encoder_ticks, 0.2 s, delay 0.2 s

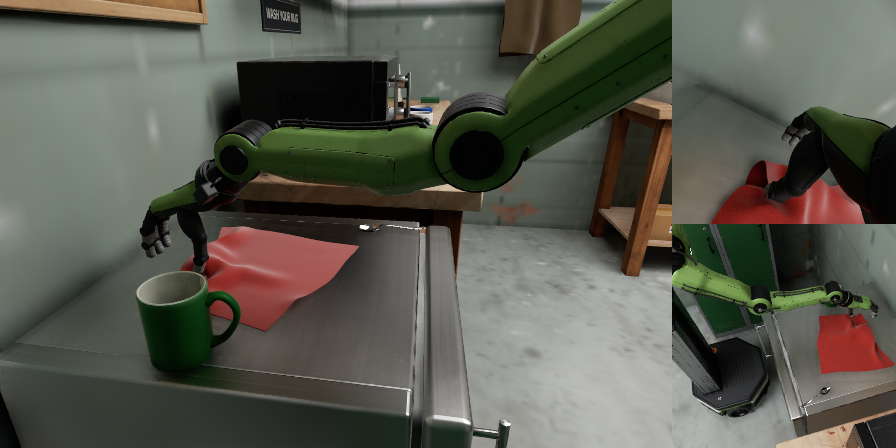R joints 45 9 45 -44 9, 749 -276 56, 18 -4 -98, 96 -22 18, 70, tips 16 4 124, 21 90 125, 4 89 125, -13 90 122. Torso joints 775. Camera 389 282 354, 18 -91 -37, -98 -19 -2
2564,2154,2562,1551,2150,70,16,4,124,21,90,125,4,89,125,-13,90,122,775

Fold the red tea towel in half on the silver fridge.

2529,2175,2699,1416,2181,70,15,4,124,21,89,125,4,89,125,-13,90,122,775
